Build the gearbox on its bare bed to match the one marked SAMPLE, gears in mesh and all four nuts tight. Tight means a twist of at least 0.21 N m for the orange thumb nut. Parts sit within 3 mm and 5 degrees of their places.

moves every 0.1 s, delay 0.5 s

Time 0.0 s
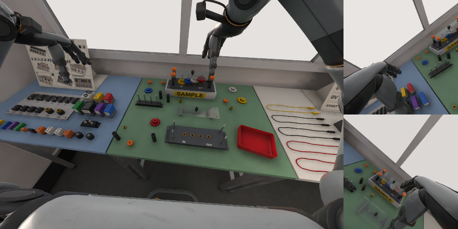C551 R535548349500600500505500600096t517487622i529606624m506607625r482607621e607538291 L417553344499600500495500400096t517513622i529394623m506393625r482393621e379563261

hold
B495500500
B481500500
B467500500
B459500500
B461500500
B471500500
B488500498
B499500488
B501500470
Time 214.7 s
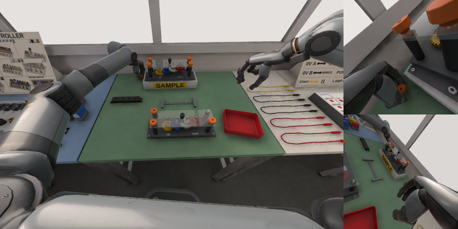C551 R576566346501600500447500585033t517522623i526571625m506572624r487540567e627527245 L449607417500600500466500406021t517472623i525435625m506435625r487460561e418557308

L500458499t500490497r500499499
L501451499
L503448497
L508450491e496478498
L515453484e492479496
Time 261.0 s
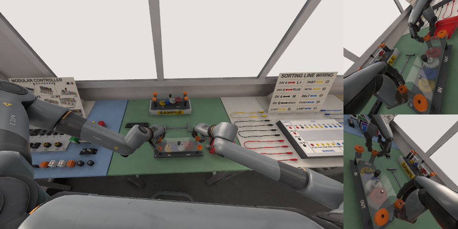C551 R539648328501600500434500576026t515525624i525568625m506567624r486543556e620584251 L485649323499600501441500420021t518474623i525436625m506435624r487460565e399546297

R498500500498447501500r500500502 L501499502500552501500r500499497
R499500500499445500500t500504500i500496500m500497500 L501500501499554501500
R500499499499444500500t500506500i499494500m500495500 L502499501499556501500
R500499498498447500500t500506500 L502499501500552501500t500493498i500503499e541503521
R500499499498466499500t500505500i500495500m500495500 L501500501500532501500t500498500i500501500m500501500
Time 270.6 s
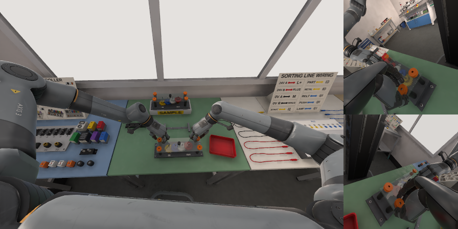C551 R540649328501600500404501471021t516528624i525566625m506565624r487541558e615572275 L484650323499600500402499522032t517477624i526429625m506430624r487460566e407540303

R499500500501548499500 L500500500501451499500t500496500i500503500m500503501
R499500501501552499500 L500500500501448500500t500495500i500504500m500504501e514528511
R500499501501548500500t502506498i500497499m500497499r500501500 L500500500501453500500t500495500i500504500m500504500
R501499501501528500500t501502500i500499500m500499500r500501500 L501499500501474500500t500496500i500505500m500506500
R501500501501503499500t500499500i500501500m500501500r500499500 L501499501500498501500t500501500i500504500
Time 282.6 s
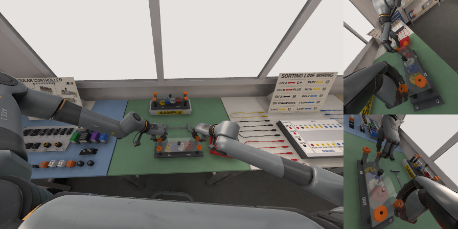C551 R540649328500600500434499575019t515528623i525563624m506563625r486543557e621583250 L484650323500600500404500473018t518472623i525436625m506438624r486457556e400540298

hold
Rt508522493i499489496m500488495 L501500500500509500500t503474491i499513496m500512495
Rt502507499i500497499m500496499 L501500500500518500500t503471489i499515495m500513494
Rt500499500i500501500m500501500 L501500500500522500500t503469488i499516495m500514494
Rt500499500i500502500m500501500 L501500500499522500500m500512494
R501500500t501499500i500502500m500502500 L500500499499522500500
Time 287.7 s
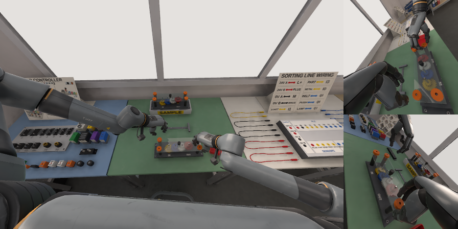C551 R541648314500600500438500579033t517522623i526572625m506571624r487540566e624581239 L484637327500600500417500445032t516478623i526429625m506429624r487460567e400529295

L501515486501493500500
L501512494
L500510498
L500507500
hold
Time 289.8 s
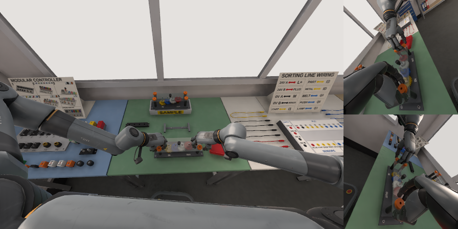C551 R541648314501600500405501532033t517522623i526572625m506571624r487540566e626565255 L485648309500600500408500462022t517472623i525433625m506435624r487460565e397540294

R499499500499444500500 L500499499499556501500
R499499500500444500500t500505500i500495500m500496500 L501500499499555501500r500499498
R499499499500444499500e469501532 L501500499500555501500
R500499499500457499500m500496500 L500499499500543501500t500495499i500503499m500502499r500500499
R500500500500479499500t500499500i500495500m500496500 L500500499500521501500t499500500i500499500m500500501r500501501
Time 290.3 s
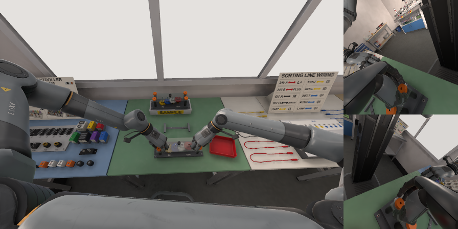C551 R541648314500600501422500437033t517522623i526572625m506571624r487540566e615568277 L484649309500600501418500557020t517472623i525435625m506436624r487460560e412537306

R500500499500507499500m500496500 L500500499500493501500t500501500m500499500
R499500499500534499500t500501500i500500499m500501500 L500500499500466500500t500502500i500498500m500498500
R499500500500550500500t500506499i500499499m500500499r500500499 L500500500500450499500t500502500i500498500m500497500
R499499500500555500500t501510498i500498499m500498499r500500497e530494469 L499500500500445499500t501502500i500497500m500497500
R500499499500556500500t501510498i500495499 L499500499500444500500t500503500i500496500m500496500r500500501
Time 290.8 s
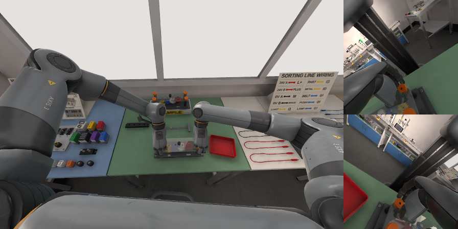C551 R540648314499600500501500400024t517526624i525567625m506567624r487540566e602570290 L484649309501600500494501600021t517472623i525434625m506436624r487459558e431538313

R501499499500556501500t502509498m500497499r500500497 L500500499500444499500t500502500r500500502
R501499499500554501500t502509498i500494499m500497499r500500497 L500499499501446499500r500500505
R500500499500552500500 L500499499501448499500m500499500r500500505
R500500500501549500500r500500497 L500500500501450499500m500499500r500500504
R500500499501545500500r500500497e512500466 L499500500501454499500r500500503
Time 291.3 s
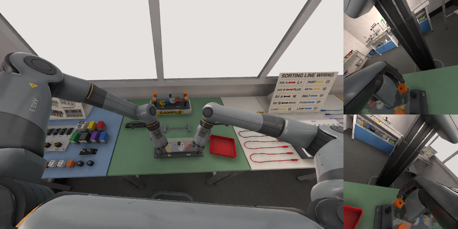C551 R540648314501600500442501419022t516527623i525566624m506565624r487540565e612569280 L484649309500600500437500577027t517475624i525431625m506433625r487460559e416538307

R500500499501542501500 L500500500501457499500t500499500i500501500m500501500
R500500499501541501500r500501498e503525460 L500500499501458500500t500495500i500505500m500505500
R499500499501542500500 L500500499501457500500
R499500500501540500500t502506499i500496499 L500500499501460500500t500495500i500505500m500505500e503523503
R500499500501525500500t501502500i500499500m500499500r500499500 L500499499501476500500t500501500i500505500m500504500
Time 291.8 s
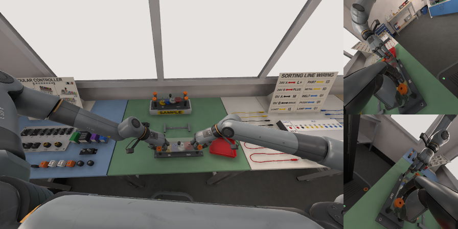C551 R541648314501600500401501514020t516528623i525566625m506564624r487540560e626564258 L485649309500600500402500480032t517477624i526428625m506429624r487460565e398539295

R500500500501504500500t500499500i500501500m500501500r500499501 L501499500501496500500t501497499i500502499m500501499
R499501500501480499500i500501500m500501500 L500500501500519500500t501493498i500503499m500502499r500499498
R499500500500463499500t500498500i500502500m500502500 L500500501500536500500t501490497i500504498m500503498r500500497e496480496
R501500500500459500500t500498500i500503500m500503500 L500500501500541500500
R502500502500460501500t500497500i500503500m500503500 L500500501499541500500t500490498i500505499m500504499r500500497
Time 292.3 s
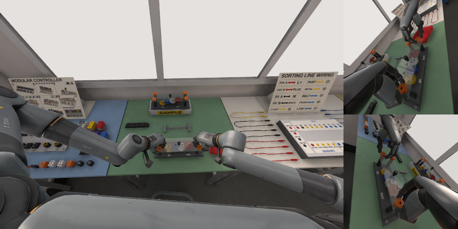C551 R540648314500600499432500574021t516528623i525565624m506564624r487541558e625578242 L485649309500600499438499421024t516473624i525433625m506434624r487460566e396548294

R501499502499460500500i500503500r500500501 L500499500499541500500t500491498m500503499r500500497
R500499501499456500500m500502500r500500504e490497532 L501499500500543500500
R499499499499452501500m500502500r500500505 L501499500500547501500r500500497
R498498499499448501500r500500506 L501499500499551501500
R499498500499445500500 L501500500499554501500e531501523
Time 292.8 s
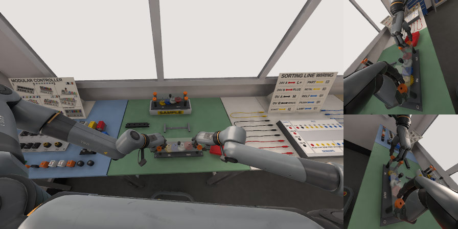C551 R540648314501600500410500544026t516525623i525568625m506567624r487540559e627567252 L485649309500600500414500449021t517472623i525434624m506436624r487460564e396543294

R499499500499444500500 L501499500499556501500r500499498
R499500499499444500500t501501500i500499500r500500501 L501499500500556501500
R500500499500444500500t501505500i499495500m500496501r500500501e469505535 L501500499500556501500
R500499499500445499500 L501499499500555501500r500499499
R500499500500459499500t500504500i499494500m500496500 L500499499500541501500t500496499i500502499m500502499
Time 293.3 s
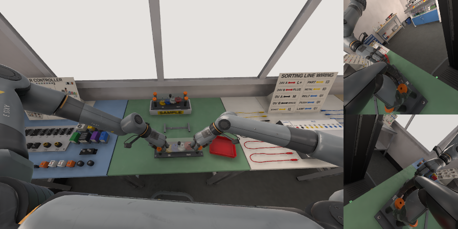C551 R541648314500600501408501462031t516523623i526571625m506571624r487540564e620566270 L484649309500600501405500531021t517472623i525434624m506436624r487460560e405538301

R499499500499481499500t500499500i500495500m500494500 L500500499500520501500t500500499i500499500m500499500r500500501
Rt500503499i500498499m500498499 L500500499t500501500r500501501
Rt500507499i500497499m500498499r500500497 Lt500502500i500498500m500498500
Rt501512497i500497498m500498498 Lt500502500i500498500m500497500
Rt500507498i500498499m500499499r500500497 Lt500502500i500497500m500497500
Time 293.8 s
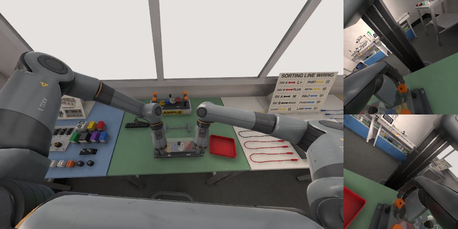C551 R541648314499600501486501401025t517526624i525567625m506568625r487540567e605570288 L484649309501600500479500598021t517472623i525434624m506436624r487459558e426539312

Rt500507498i500496499m500498499r500500497 Lt500502500i500497500m500497500
R499500499501514500500t500508498i500495499m500497499r500500497 L500500499500485500500m500497500r500501504
R499500499501537500500t500507499r500500497 L500500499500463500500r500501506
R499499499500551500500m500497500r500500497e528496474 L499500500500449499500e459498485
R499499499500554500500 L499499500500445499500r500500504
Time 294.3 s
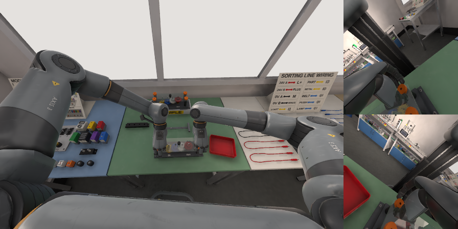C551 R541648314500600500502500400022t517527623i525565625m506565624r487540565e602570290 L484649309500600500496500600026t517475623i525432624m506433624r487459558e430539313

R500499500500555500500t501508498r500501498 L499499500500444499500t500501501m500499501r500500503
R500500500500555501500t501510498m500497499r500501498 L499500500500445499500
R500500500501553501500t502511498i500495499e525485463 L499500500500446499500
R500500500501551500500r500501498 L500500499501448498500
R500500501500549500500 L499500500501451499500
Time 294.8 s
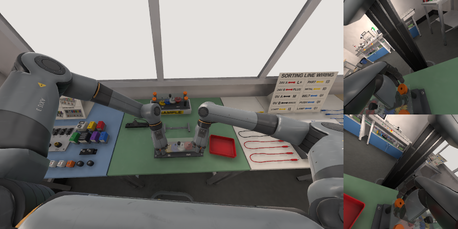C551 R540648314501600500457501410021t517527623i525565624m506565624r487540560e609570284 L484649309499600500452500588031t516477623i526429624m506430624r487460564e420539310

R500500500500545500500i499494498m500496498r500501499e511504466 L499500500501455499500
R500500500501541500500 L500500500501458499500t500497500m500502500
R500500500501541501500e502526462 L500500500501458500500t500493500i500504500m500505500
R499500500501542501500 L500499500501458500500m500505500
R500500500501539500500t500507498i500496499m500497499 L500499499501462500500t500494500i500504500m500505500e503521503
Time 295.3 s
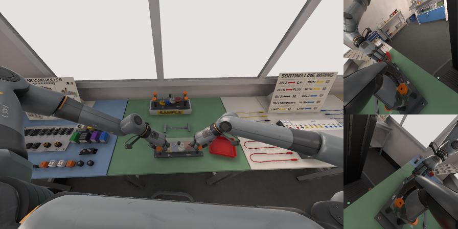C551 R541648314501600500400501498021t517528624i525565625m506565624r487542557e625563262 L485649309500600499400500496032t516478624i526429624m506428625r487460566e399539296

R500500501501524500500t500502500i500499500m500499500 L500500499501477500500t501500499i500504500m500505499
R500500501500504500500t501499500i500501500m500501500 L501500501501497500500t501496499i500501500m500501500
R500501501500481499500t501499500i500502500m500501500 L501500501500519500500t502492498i500503499m500502499r500500498
R500501500500464499500t501498500i500502500m500502500 L501500500500536500500t502490498r500500497e498479498
R501501501500458500500t500498500i500503500m500503500 L501499501500542500500t501492498
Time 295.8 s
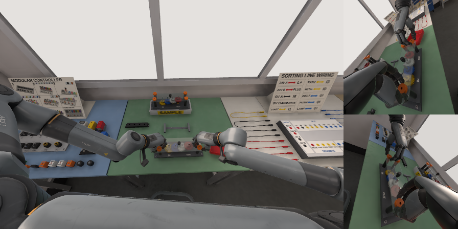C551 R540648314500600499423500564021t517528624i525565624m506565624r486542556e626573245 L485649309500600499428499430025t516473624i525432624m506432625r487460566e396545293

R502500502500459500500t500496500i500503500m500504500e498469540 L500499501499541500500t500492498m500502499r500500497
R502500502499460500500m500503500 L500499501499540500500t500490498i500503500m500503499r500500497
R501500500499457500500r500499503 L501499501500543500500t499490497
R499499499499452501500t499499500i500501500r500499505 L502499501500548501500t499489497i500504499r500500497
R498498499499448501500r500499505 L502499501500552501500
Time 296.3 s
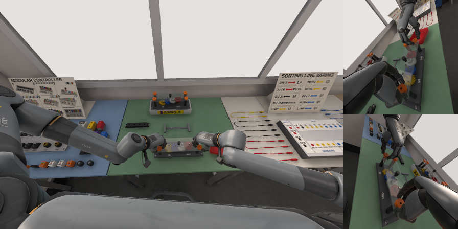C551 R540648314500600500419500558025t518526624i525567624m506567624r486542556e626571248 L485649309500600500423500437021t517472624i525434624m506435624r487460565e396544294

R499499500499445500500r500499506 L502499501499554501500r500499497
R500500500499444500500r500499505 L502499500499555501500
R500500499498444500500t500502500r500499505 L502499500500555501500
R500499498499444499500t500507500i500495500m500495500 L502499499500555501500r500499499
R500499499499444499500e469502532 L502499499500555501500t500490497r500499499
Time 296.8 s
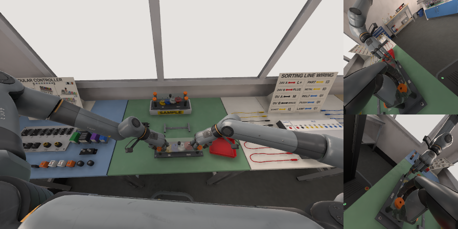C551 R541648314501600501402501482032t518522624i526570625m506570624r487541559e623563267 L485649309500600501401500513020t517471623i525434625m506435624r487460561e402538299

R500499499499458499500t500506500m500495500 L501499499499541501500t500495499i500502500m500502499
R500499499499481499500t500501499i500495500m500496500 L501499499499519501500t500500501i500499500m500499500r500501501
R500499498500509499500t500504499i500498500m500499500r500500499 L501500499500490501500t500501500r500501501
R499499499500536499500t500509498i500497499m500498499r500500497 L500500499501464500500t500502500i500498500m500498500
R499500499500551500500t501511497m500497498 L500500499500449499500t500502499i500498500m500498500
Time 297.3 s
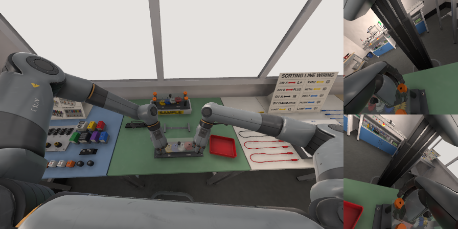C551 R541648314499600501465501406029t517524624i526570625m506570624r487540567e608570284 L484649309500600501459500591020t516471623i525434624m506435624r487459558e421539310

R500500499500554500500t502511497i500497498r500500497e530493469 L500500499500445499500t500503500i500497500m500496500e456497480
R500499499500555501500i500496499r500500497 L499500499500445499500t500503500i500498500
R499499499500556501500r500500497 L499499499500445499500t500502500i500499500
R499499499500554500500r500500497 L499499499500446499500t500502500m500499500r500501504
R500500499501552500500r500500497e521483466 L499499499501448499500m500499500r500501506
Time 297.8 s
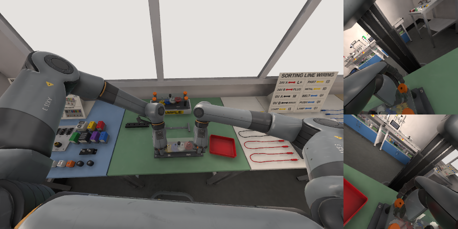C551 R540648314500600500477500403022t516527624i525566625m506565625r487540566e606570287 L484649309500600500470500595024t516473624i525432624m506434624r487459558e424539311

R500500500501549500500 L499500500501451499500i500499500
R499499500501545501500r500501497e512504464 L499500500501455499500r500500505
R499499500501542501500 L500500500501458500500t501498500i500501500m500501500
R499499500501541501500 L501500500501459500500t501494500i500504500m500505500
R498500500501542501500r500501499e496537460 L500500500501458500500
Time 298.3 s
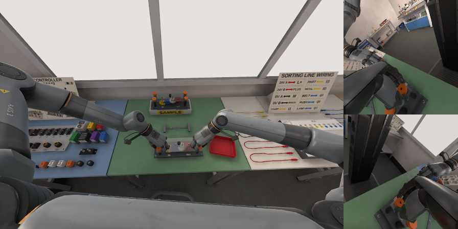C551 R541648314501600500405501470020t517529623i525566624m506565624r487540561e621565269 L484649309499600499403500523030t516477624i526430624m506430624r487459559e403538300

R499499500501539500500t501506499i500496499m500498499 L499500500501462500500t500495500i500504500m500505500
R499499501501523500500t500502500i500499500m500499500 L500499500501478500500t500501500i500504500m500505500
R499500501501508500500t500499500i500501500m500501500r500499501 L501500500t500498499i500501500m500501500
Rt501499500i500502500 L501500501501499500500t501494498i500502499m500501499r500500499
Rt501499500i500503500m500503500 Lt501489498i500503499m500502499r500500497
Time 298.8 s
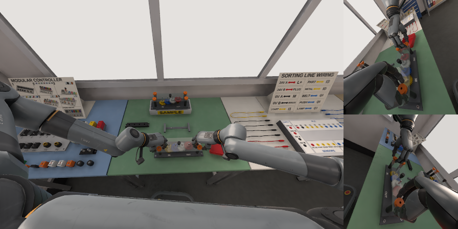C551 R541648314501600499414501551020t517529623i525566625m506565624r487541557e627568251 L485649309500600499418499442029t517476624i526431624m506430624r487460566e396543294

Rt501499500i500503500m500503500 Lt501488498i500504499m500503499
Rt500498499i500503500m500503500 Lm500503499r500500497
Rt500498499 L501500501i500505499r500500497
R500500500500496500500 L501500501500504500500m500504499
R500500500500480500500t500498500m500501500r500500504 L501500501500520500500r500500497e498486499
